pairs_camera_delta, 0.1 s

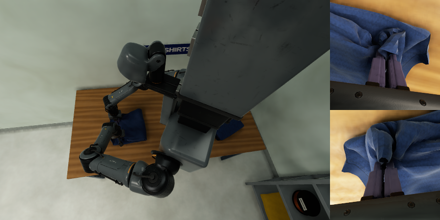R -395 89 1297, -6 53 85, 96 -19 18, 8. L -357 212 1241, -10 34 93, -97 19 -18, 8. Base. Camera 1271, 8 -44 -89

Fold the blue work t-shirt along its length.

R: position x=+3 y=+0 z=+1 grip=-5 | L: position x=+3 y=+0 z=+1 grip=-1 | base forward=+0 left=+0 turn_left=+0.0
